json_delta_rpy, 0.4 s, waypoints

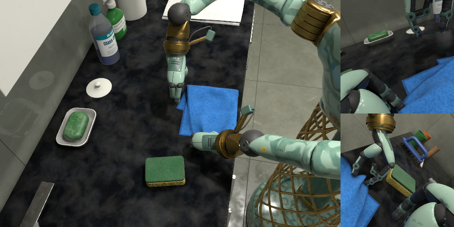R 382 -297 83, 0 0 -100, 71 70 0, 17, tips 13 19 105, 12 60 105, 5 36 62. L 388 -180 12, -26 -40 -88, -83 56 -1, 15, tips 15 -15 104, 13 -49 106, 5 -37 63. Camera 641 166 724, -26 -53 -81, -85 53 -7

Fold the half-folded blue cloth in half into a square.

{"right": {"position": {"x": 0.4, "y": -0.1, "z": -0.2}, "thumb": {"thumb_x": -0.1, "thumb_y": 0.0, "thumb_z": -0.2}, "index": {"index_x": -0.4, "index_y": 0.2, "index_z": -0.2}, "middle": {"middle_x": -0.1, "middle_y": 0.0, "middle_z": 0.5}}, "left": {"position": {"x": -0.1, "y": 0.1, "z": -4.2}, "rotation": {"roll": 0.3, "pitch": 0.0, "yaw": 0.0}, "grip": 0.14, "thumb": {"thumb_x": -2.1, "thumb_y": 0.0, "thumb_z": 0.0}, "index": {"index_x": 0.8, "index_y": 7.8, "index_z": -0.8}, "middle": {"middle_x": 0.0, "middle_y": 0.0, "middle_z": 0.1}}}
